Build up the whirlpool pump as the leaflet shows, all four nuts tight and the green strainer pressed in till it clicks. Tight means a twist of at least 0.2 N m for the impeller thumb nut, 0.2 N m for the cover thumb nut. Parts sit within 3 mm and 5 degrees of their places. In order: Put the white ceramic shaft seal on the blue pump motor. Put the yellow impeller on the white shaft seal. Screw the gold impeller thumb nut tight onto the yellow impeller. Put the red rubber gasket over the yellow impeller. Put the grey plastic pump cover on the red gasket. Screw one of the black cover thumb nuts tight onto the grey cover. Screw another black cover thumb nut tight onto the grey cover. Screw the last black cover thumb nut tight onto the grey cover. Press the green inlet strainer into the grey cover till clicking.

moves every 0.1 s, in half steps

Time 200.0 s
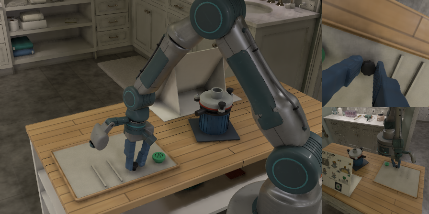C528 R476690502488599493416486448025e533551473

hold
hold
R502496500
R502486498
R500476498
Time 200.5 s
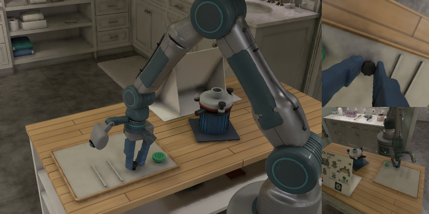C528 R475688502488599493416486448025e533551473

R502462498
R502456500
R502454500
R502464502
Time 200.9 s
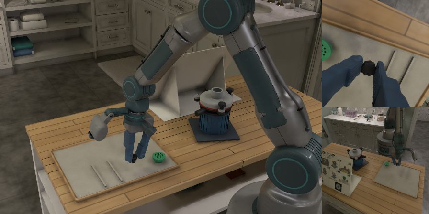C528 R475681502488599493416486448025e537548470

R502478500
R502490500
hold
hold
R512478506500492500500
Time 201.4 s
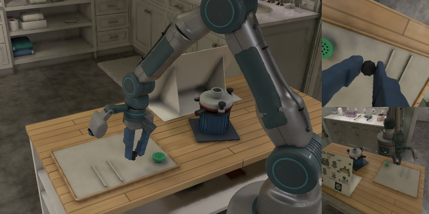C528 R475679502489599493416486447025e538547469

R520458516500480500500
R535446535500460502500
R546448551500442500500
R555450563500430498500
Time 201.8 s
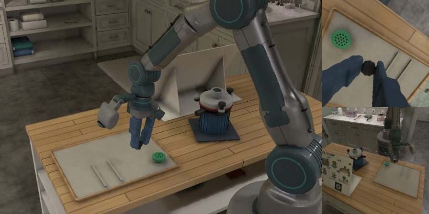C528 R481670508490599490432486428025e544544470

R559450569500428498500
R560450566500428498500
R560450566500428498500
R558450565502426498500
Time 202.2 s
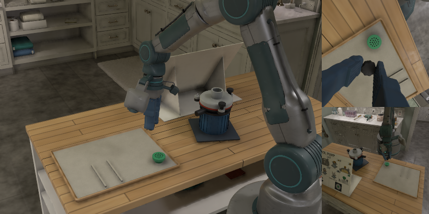C528 R491662520495599486469486406025e550543474

R556452565502426498500
R556456567502428498500
R558460567500428498500
R561464570500428500500
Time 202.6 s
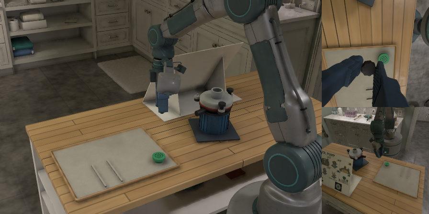C528 R503652535503599486525486404025e553543478

R561466572502426500500
R562470574502426500500
R561476572502426498500
R561480572502428498500
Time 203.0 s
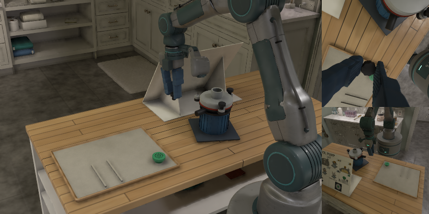C528 R516646550509599489569486429025e556545483

R562484574502428500500
R562488576502428500500
R563492578502428500500
R563494578504426499500
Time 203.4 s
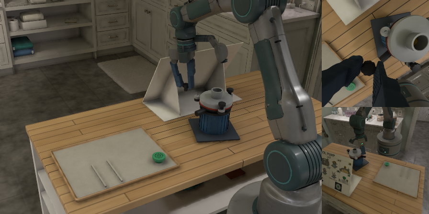C528 R527644563513599494593486465025e559547488

R562498576504428499500
R554510566502438500500
R541524552502452500500
R523536528502472500500
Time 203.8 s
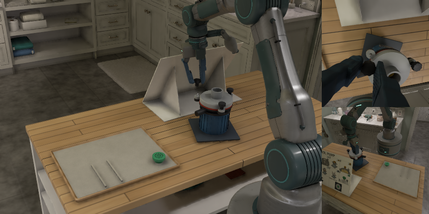C528 R538645577514599500599486510025e562550494

R508538508
R501526496
R499510496
hold
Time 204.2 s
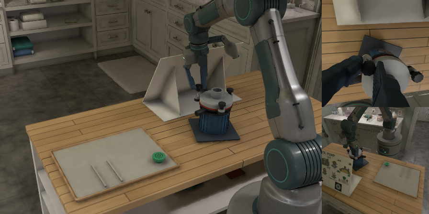C528 R540652580514599502597486518025e562551496

hold
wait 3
R499498496
hold
hold
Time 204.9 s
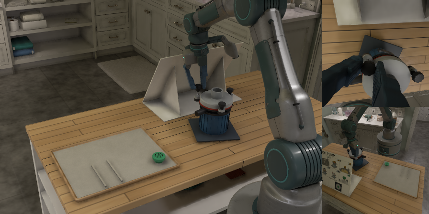C528 R540652580514599502597486518025e562551496

hold
R499504496
R499510496
R501518496
R503522495
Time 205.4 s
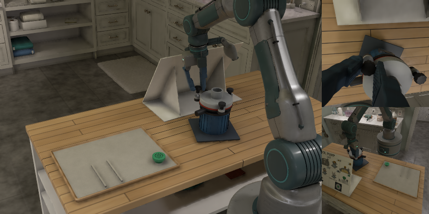C528 R540654579514599502597486518025e562551496

R502516498
R500504498
hold
hold
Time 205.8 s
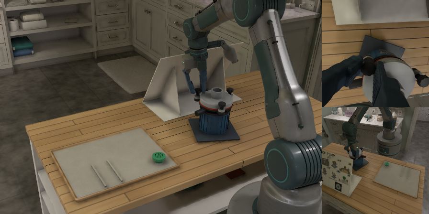C528 R540656579514599502597486518025e561552497

R502500491500548500500
R501500487500598500500
R498500484500628500500
R495500485500630500500
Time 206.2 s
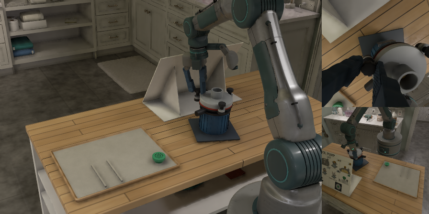C528 R539656577513599494589486456025e561553499

R491500486500630500500
R489498488500628500500
R488498491500628500500
R486498493500628500500
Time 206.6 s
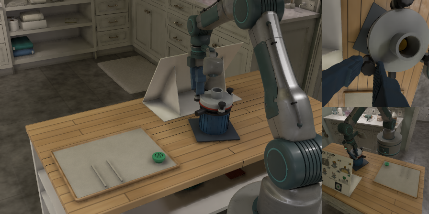C528 R537656575503599486521486403025e563555501

R485498497500630500500
R485498499500628500500
R486500503500628500500
R489500505502628500500
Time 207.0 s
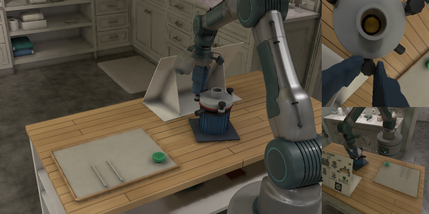C528 R534656576492599489438486423025e565554500

R492500508502628500500
R494500510500628500500
R496500511500628500500
R498500511502628500500
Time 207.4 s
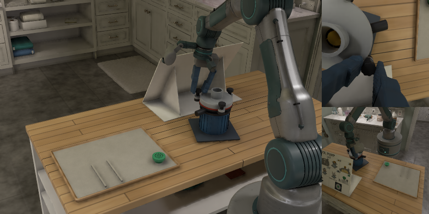C528 R533656579486599500401486501025e566551497

R502500510502628500500
R506500509500628500500
R510500508500628500500
R512500508500628500500
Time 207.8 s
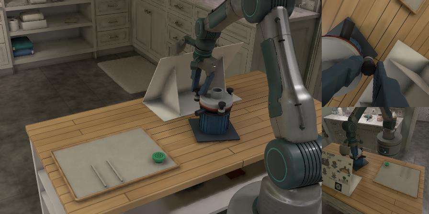C528 R534656581491599511438486577024e566549494

R515500505500628500500
R516498500500628500500
R516498498500628498500
R515498495500628498500
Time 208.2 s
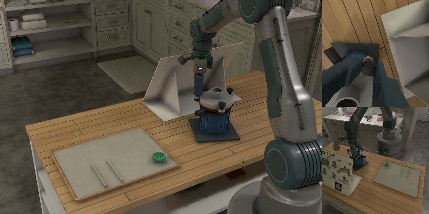C528 R537656582503599513522486597025e564548493

R514498491500628498500
R514498489500620500500
R508498490500580500500
R505498493500534500515
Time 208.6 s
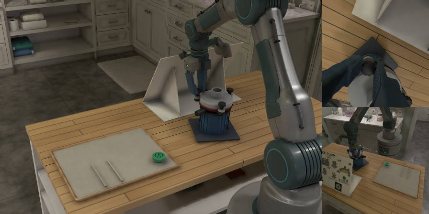C528 R539656581511599509578486561025e563550495

R503496497500506498509
R504496499
R502496500500498500500
hold
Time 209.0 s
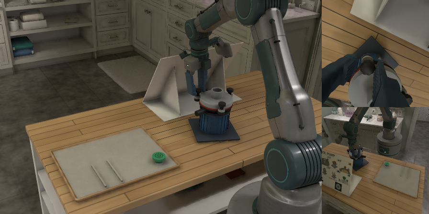C528 R539656581511599509578486561034e562550495

hold
hold
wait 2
R495496503500452500500
R490496508500404500500
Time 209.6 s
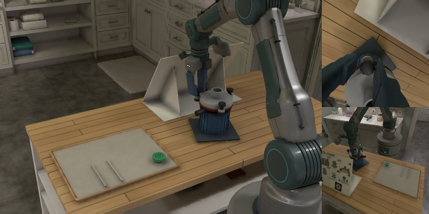C528 R539656581510599510572486568034e563550495

R487496507500376500500
R486498503500374500500
R484498500500374500500
R483498498500376502500
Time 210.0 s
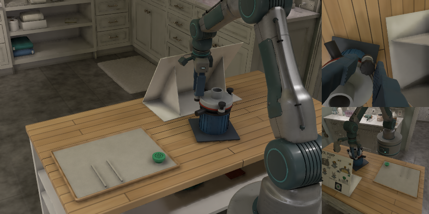C528 R536656583499599513484487598034e564549493

R484498493500376502500
R488498491500376502500
R489498486500374502500
R490496484500374502500
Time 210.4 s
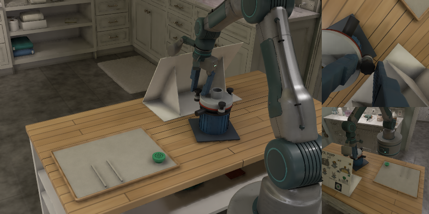C528 R533656581488599507415486551034e566549494

R494496481500376500500
R498498480498376500500
R501498479498376500500
R504498481498374500500
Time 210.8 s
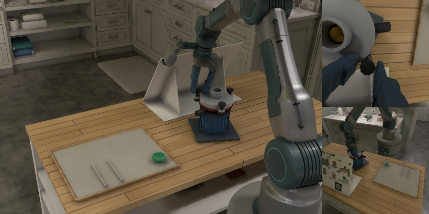C528 R532656578487599497403486479034e566551497

R508498482500374500500
R511498485500376500500
R514496489500376500500
R516496490500376498500
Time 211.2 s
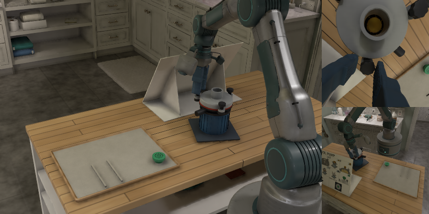C528 R534656575493599488454486412034e565553499

R517498494500376498500
R518498498500376498500
R517498502500376498500
R515498505500376498500
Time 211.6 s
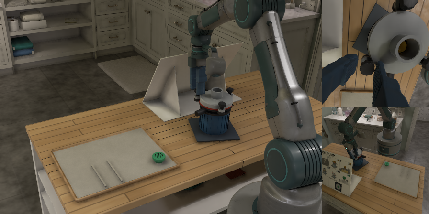C528 R538656575506599488547486413034e563554500

R512500508500376500500
R511500512500376500500
R509498512500376500500
R505496513502382500500
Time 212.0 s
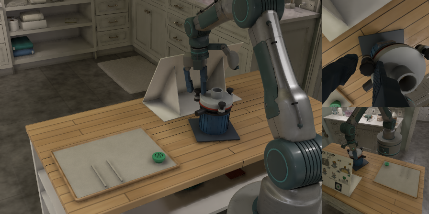C528 R540656578513599496597487479034e562553499

R502496508502422500500
R498498500502468500477
R498500498
R498498498
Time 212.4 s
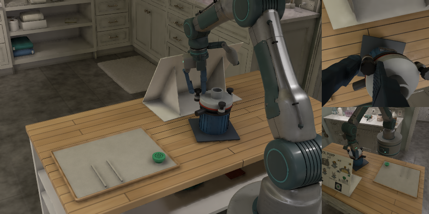C528 R540656579514599500599486503026e562552497

hold
hold
hold
R500496492500548500500
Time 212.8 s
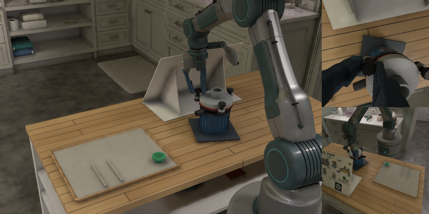C528 R540656579514599500599486501025e561552497

R499496486500598500500
R496496484500624500500
R493496485500624500500
R491496488500624500500
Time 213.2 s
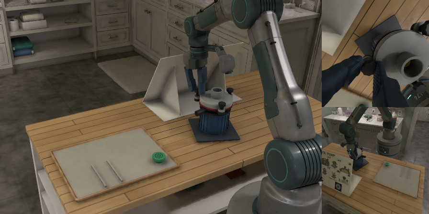C528 R538656576510599490567486427025e562554500

R488496491500626502500
R487496495500626500500
R487498497500624500500
R486498501502624500500
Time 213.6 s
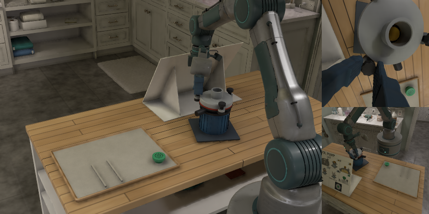C528 R536656575499599486488486402025e563555501

R486498503502624500500
R489498507502624500500
R490498508502624502500
R492498510502626502500
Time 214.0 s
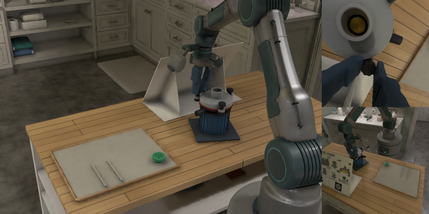C528 R533656577488599492417486446025e565553499

R494498512502626500500
R498498511500624500500
R501498512500624500500
R505498511500624500500
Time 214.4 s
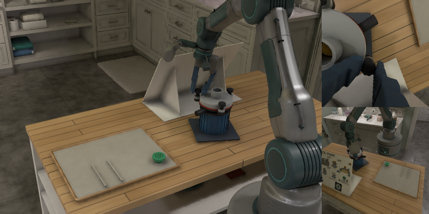C528 R533656579486599502403486518025e566550496

R508498508500624500500
R510498508500624500500
R512498506500626498500
R513498503500626498500
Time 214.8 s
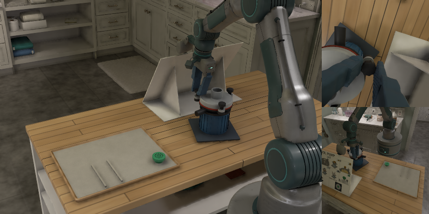C528 R535656582494599513461486591025e566548493

R515500501500624500500
R514500497500624500500
R515500495500624500500
R512498491500626498500
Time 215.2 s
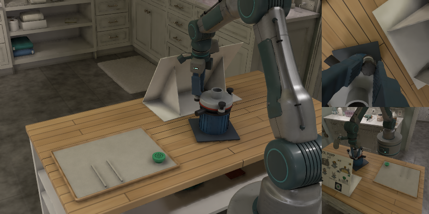C528 R538656582506599513544486589025e564549493

R510498490500618498500
R506498490500576500500
R503498495500532500514
R502496500500506500509
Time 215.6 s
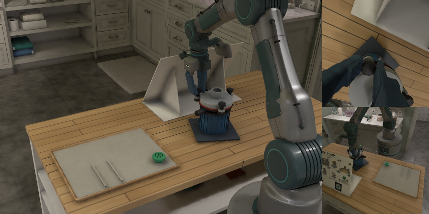C528 R539656581511599509578486561025e562550495

R504496501
hold
hold
hold
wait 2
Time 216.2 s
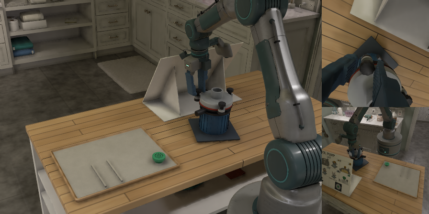C528 R539656581511599509578486561034e562550495

R497496503500452500500
R491494506500404500500
R487494505500376500500
R484496504500374500500
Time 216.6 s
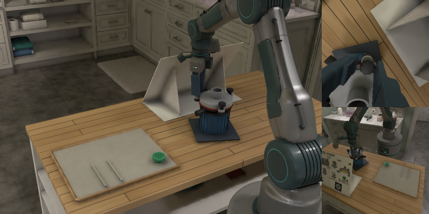C528 R538656582506599512537486592034e564549494

R484498500500374500500
R483498498500376502500
R486496493500376502500
R488496491500376502500
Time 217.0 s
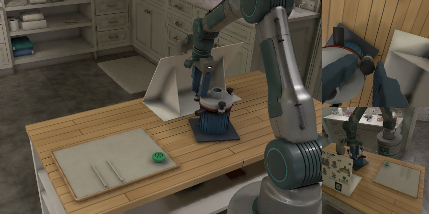C528 R534656582493599512445487582034e565549494

R489496486500374502500
R490498484500374502500
R492498483498374500500
R496498480498376500500
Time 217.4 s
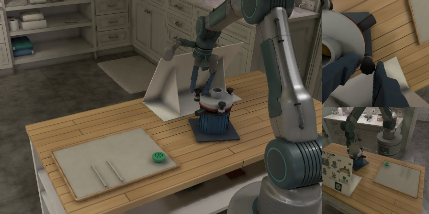C528 R532656579487599502401487510034e566550496

R500496482500376500500
R506496480500376500500
R510496481500374500500
R513498483498374500500
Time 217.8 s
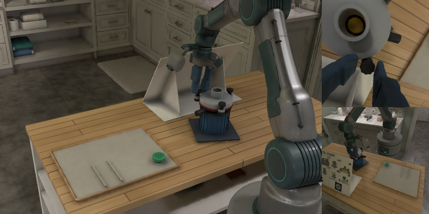C528 R533656576489599492421487440034e566552498

R515498486498376500500
R516500490500376498500
R517500494500376498500
R518500498500376498500
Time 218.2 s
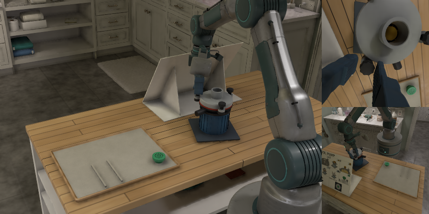C528 R536656575499599487495487401034e564554500

R519500502500376500500
R515500505500376500500
R514498509500376500500
R513498511502376498500
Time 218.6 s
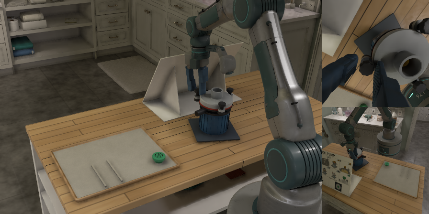C528 R540656576510599491579486441034e562554500

R509498514502376498500
R505498511502384500500
R500496508502424500500
R497496503502468500477
